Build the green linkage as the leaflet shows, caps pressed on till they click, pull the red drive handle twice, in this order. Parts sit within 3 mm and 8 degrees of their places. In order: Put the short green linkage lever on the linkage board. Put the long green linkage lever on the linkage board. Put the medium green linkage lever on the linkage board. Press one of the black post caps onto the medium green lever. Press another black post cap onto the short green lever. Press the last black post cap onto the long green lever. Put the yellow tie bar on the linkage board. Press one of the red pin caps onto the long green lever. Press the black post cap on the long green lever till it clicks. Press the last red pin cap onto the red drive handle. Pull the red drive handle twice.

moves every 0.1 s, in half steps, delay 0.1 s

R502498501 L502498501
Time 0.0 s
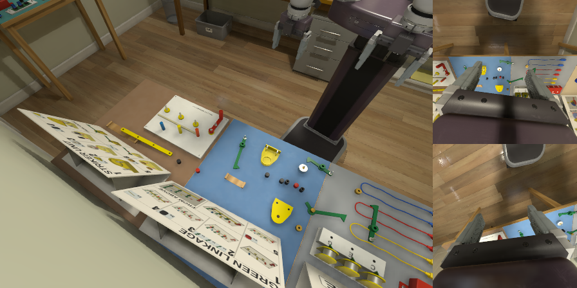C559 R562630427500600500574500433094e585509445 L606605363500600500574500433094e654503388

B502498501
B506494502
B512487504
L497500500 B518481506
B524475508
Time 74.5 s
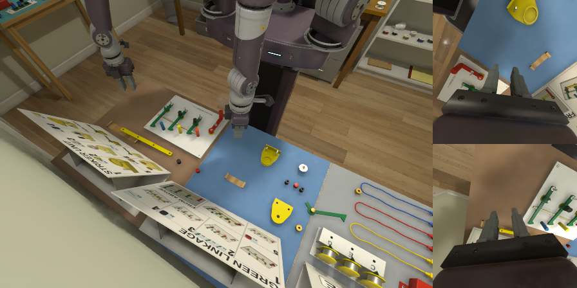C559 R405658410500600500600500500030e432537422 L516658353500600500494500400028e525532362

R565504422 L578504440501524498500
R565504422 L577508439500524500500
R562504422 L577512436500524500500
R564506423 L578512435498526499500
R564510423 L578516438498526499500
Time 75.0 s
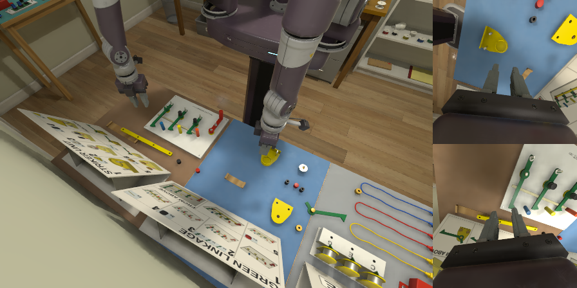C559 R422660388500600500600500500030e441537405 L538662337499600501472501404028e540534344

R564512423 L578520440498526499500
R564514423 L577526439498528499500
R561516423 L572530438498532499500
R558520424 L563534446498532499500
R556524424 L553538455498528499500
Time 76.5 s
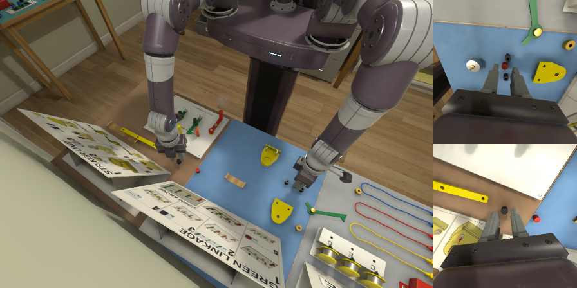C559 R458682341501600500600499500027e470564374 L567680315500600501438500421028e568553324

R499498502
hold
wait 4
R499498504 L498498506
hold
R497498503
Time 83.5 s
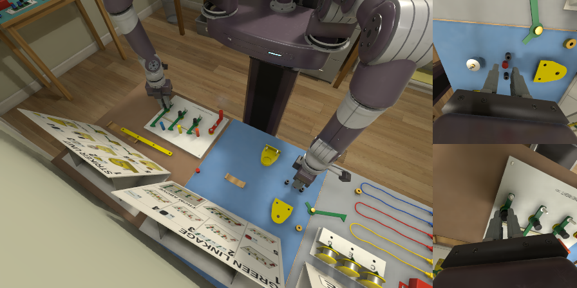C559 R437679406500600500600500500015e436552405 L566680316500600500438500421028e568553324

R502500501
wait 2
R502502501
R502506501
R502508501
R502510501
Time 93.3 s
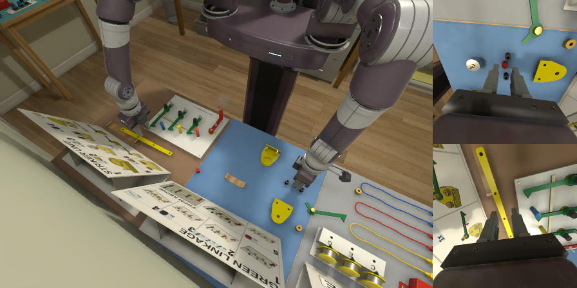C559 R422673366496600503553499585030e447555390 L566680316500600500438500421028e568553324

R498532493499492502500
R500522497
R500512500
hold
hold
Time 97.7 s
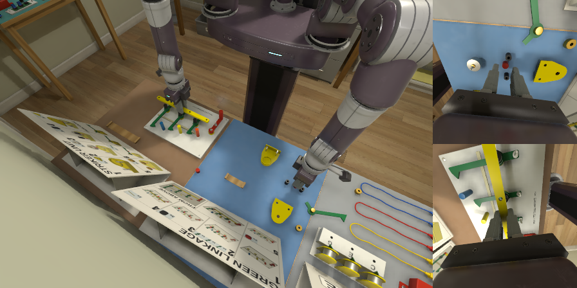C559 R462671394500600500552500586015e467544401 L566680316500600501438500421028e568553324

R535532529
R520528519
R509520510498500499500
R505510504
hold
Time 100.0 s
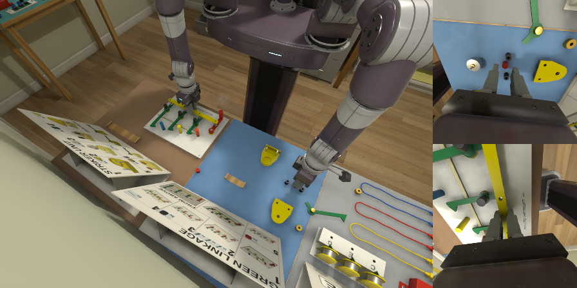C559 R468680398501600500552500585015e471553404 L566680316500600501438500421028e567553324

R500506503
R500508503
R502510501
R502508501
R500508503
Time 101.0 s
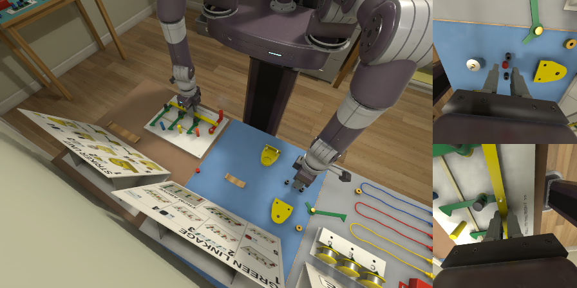C559 R468684398501600500552500585015e471557404 L566680316500600500438500421028e567553324

R502500501
R502500501502500501515
R500500503500498500513
hold
R499498502500500500500
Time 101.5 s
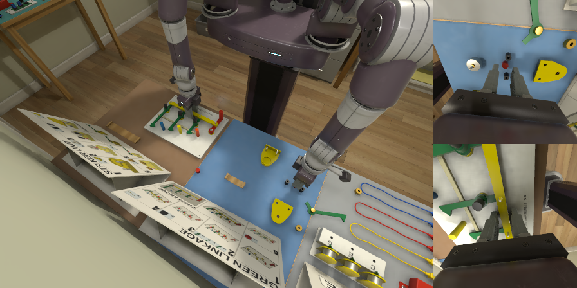C559 R468684398501600500552499585029e471557404 L566680316500600500438500421028e567553324

R500498500
hold
hold
hold
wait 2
Re493500486
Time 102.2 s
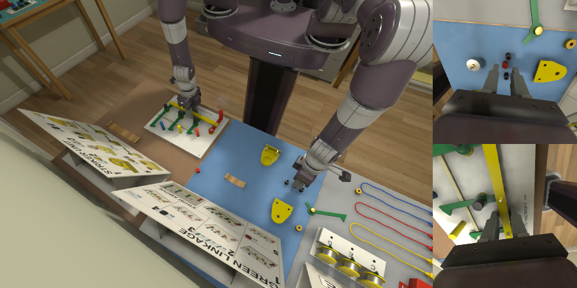C559 R468684398501600500552499585028e471557404 L566680316500600500438500421028e567553324

Re483498473
hold
hold
hold
hold
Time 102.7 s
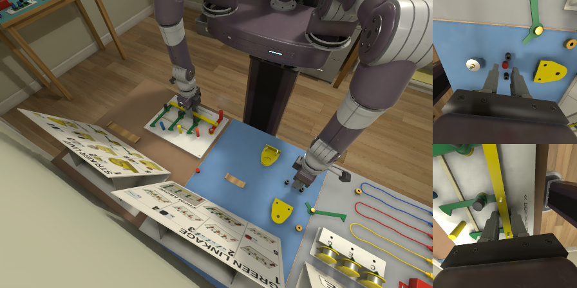C559 R468684398501600500552499585028e469557401 L566680316500600501438500421028e567553324

hold
hold
hold
hold
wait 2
R500492503
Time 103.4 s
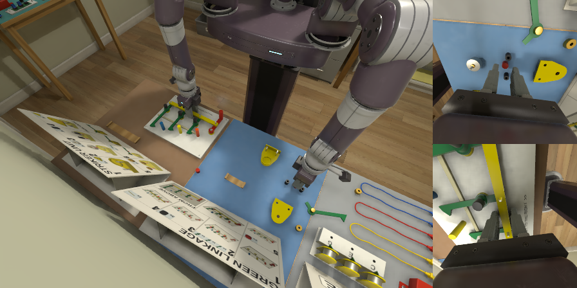C559 R468684398501600500552499585028e469557401 L566680316500600501438500421028e567553324

R500482500
R502470494
R503460487
R504454467500502500500
R507454448500506500500
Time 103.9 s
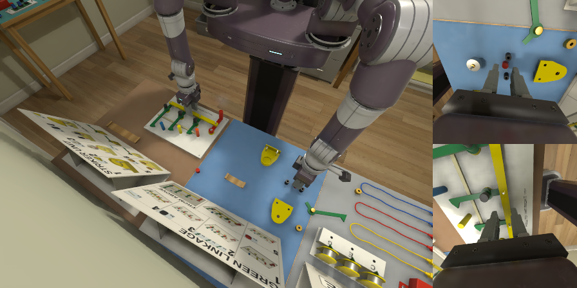C559 R468675394500600500552500585028e471548400 L566680316500600500438500421028e567553324

R509460432500518500500
R510466422500528500500
R512476427501526498500
R510486435500522500500
R510490435498522499500
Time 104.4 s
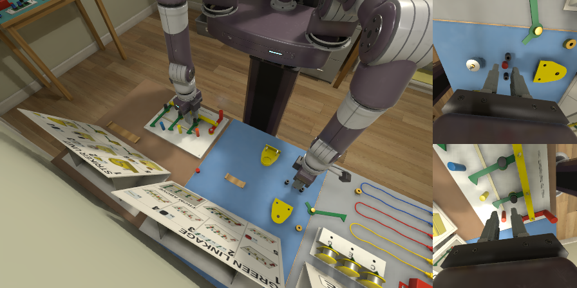C559 R471668376500600501567499574028e476542392 L566680316500600501438500421028e567553324

R512494424498524499500
R512498411498526499500
R513504407498528499500
R512510408498528499500
R511518412499530502500
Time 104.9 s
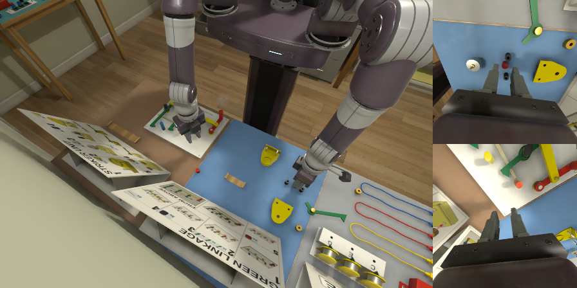C559 R474668350501600501585499553028e482549382 L566680316500600500438500421028e567553324

R510526420499532502500
R508532434498530499500
R505534450497528500500
R504534467497520500500
R504532480497510500500
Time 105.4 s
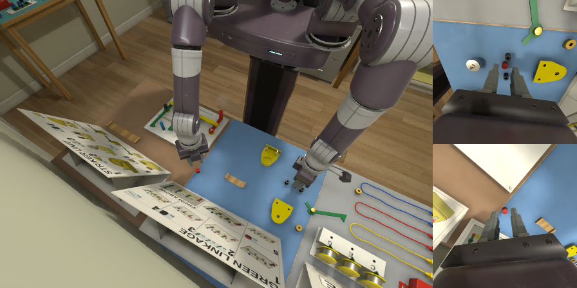C559 R476676333500600501596500530028e484562376 L566680316500600500438500421028e568553324

R501524493497504500500
R498514499
hold
R500500503
hold
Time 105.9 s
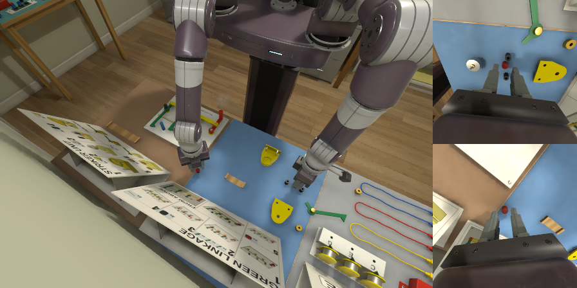C559 R477681331500600500596500527028e485569374 L566680316500600501438500421028e568553324

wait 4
R497498503
hold
R497498503
hold
hold
hold
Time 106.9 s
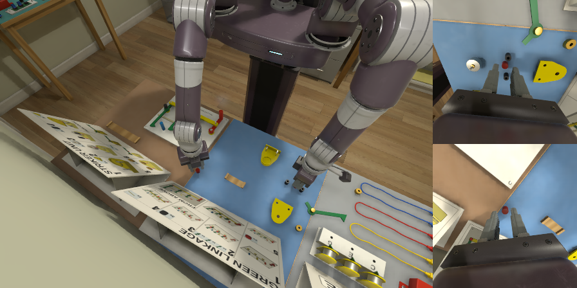C559 R476681331500600500596500527028e485569375 L566680316500600501438500421028e568553324

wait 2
R500500503
R502502501
R502508501
R502514501
R500518503
R500520503498502499500
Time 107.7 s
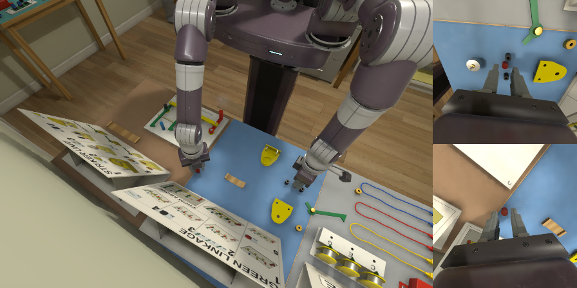C559 R477684331500600500596500527028e485573374 L566680316500600501438500421028e568553324

R500520503
R499514502
R499508502
R500504503
hold
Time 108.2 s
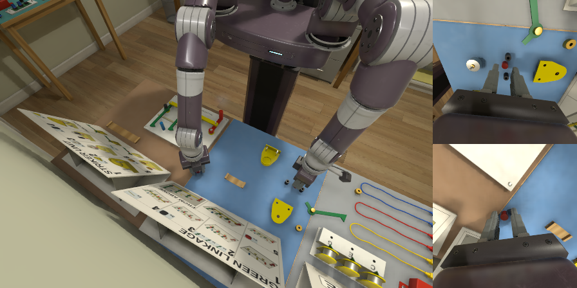C559 R477688331501600500597499526028e485576374 L566680316500600501438500421028e568553324

hold
R500498503500500500472
hold
hold
hold
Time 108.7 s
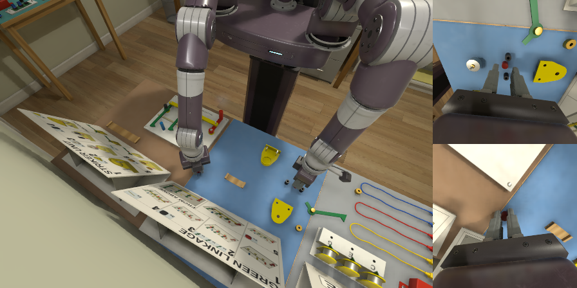C559 R477688331501600500597499526015e485576374 L566680316500600501438500421028e568553324

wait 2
R497492503
R499482504
R498468509
R494456513
R490448528
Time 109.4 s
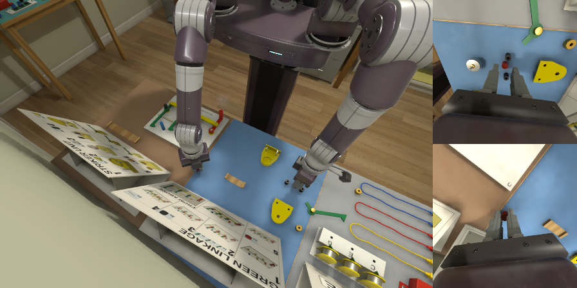C559 R476683332500600499597500526015e485572374 L566680316500600501438500421028e568553324

R483442543
R476442560502502501500
R471448572502506501500
R465460580503508500500
R461470585503508500500
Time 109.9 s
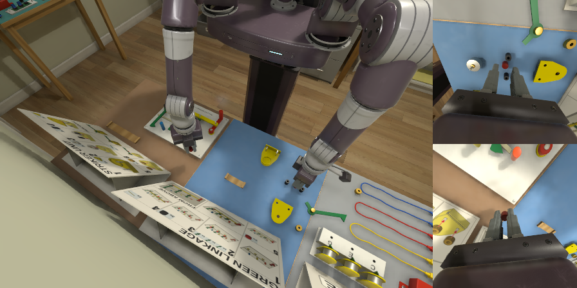C559 R469668349500600499597500523015e479550382 L566680316500600501438500421028e568553324

R461478587501508498500
R463482589503508500500
R463486591502508501500 L500498503
R463490591502508501500
R463494591503508500500
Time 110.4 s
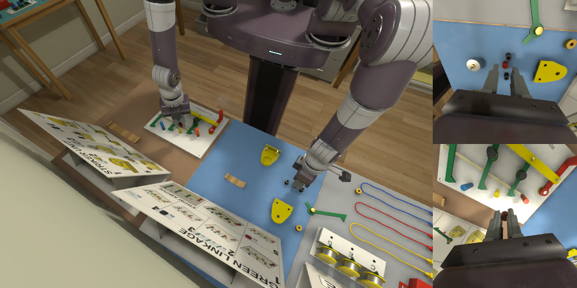C559 R459664372500600499599500515015e470540394 L566680316500600501438500421028e568553324

R463496591503508500500
R463500591502508501500
R464506590502510501500
R463514589500510500500
R462518586500510500500e457516555
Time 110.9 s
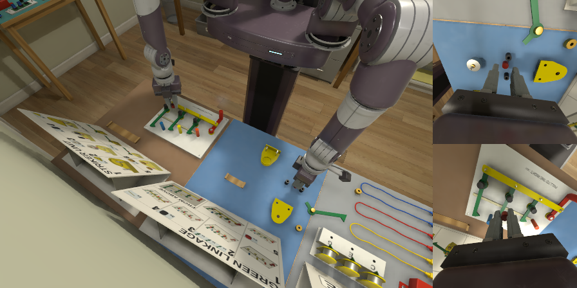C559 R450664394500600500600500508015e460538404 L566680316500600501438500421028e568553324

R466524578502510501500
R472532571502508501500
R481536551500506500500
R487536534500504500500
R495528519
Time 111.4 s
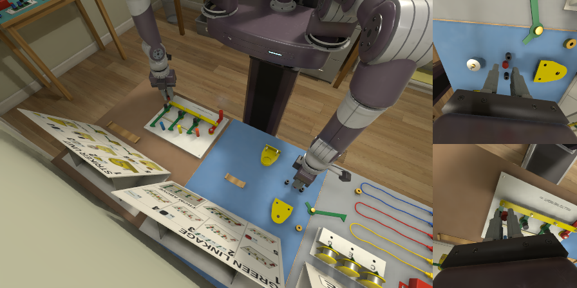C559 R442673412501600500600499501015e449545415 L566680316500600500438500421028e568553324

R499518510
hold
hold
hold
R502500501
hold
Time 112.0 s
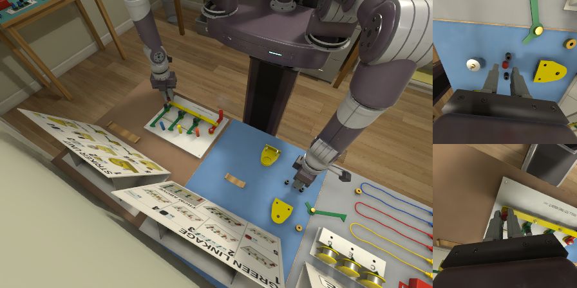C559 R442676414500600500600500500015e447549417 L566680316500600500438500421028e568553324

hold
hold
hold
R502498501
R503498500
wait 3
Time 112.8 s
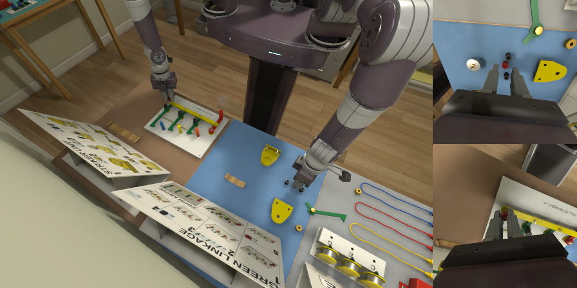C559 R442676413500600500600500500015e447549417 L566680316500600500438500421028e568553324

R502500504
hold
R502502504e493502496
R503504503e490504494
R502504501e494506495
R500504500e497506497
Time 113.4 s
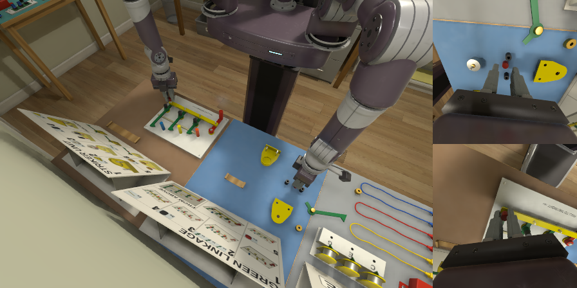C559 R442677414500600500600500500015e446550416 L566680316500600501438500421028e568553324

R500504500e498506499
R500504500e498506499
R502504501e498506499
R500506503e498506499
R500506503e497508500
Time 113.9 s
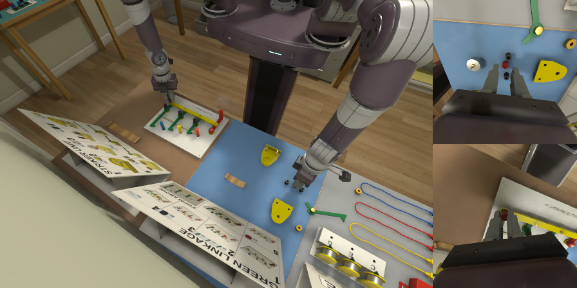C559 R442678414500600500600500500015e445551416 L566680316500600500438500421028e568553324

R502504501e498506499
Re498502499
hold
hold
R500502503
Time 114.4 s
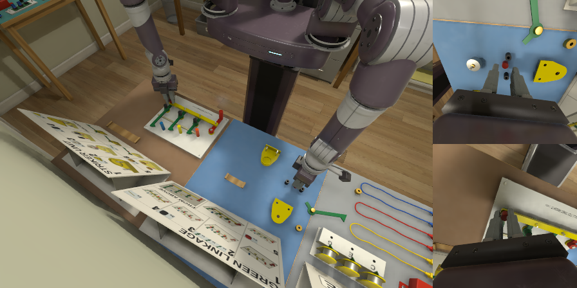C559 R442680414500600500600500500015e445553415 L566680316500600500438500421028e568553324

R500504503
R500504503
R500506503
hold
R502508504
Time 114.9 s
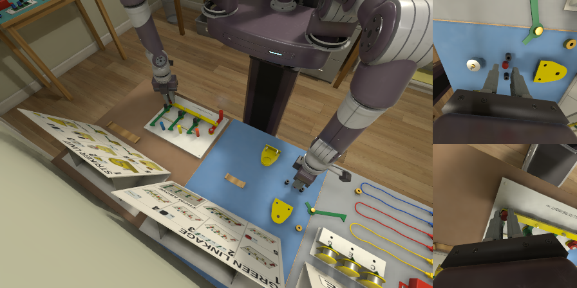C559 R442680414500600500600500500015e444553416 L566680316500600500438500421028e568553324

hold
hold
hold
R503506503
R503502503
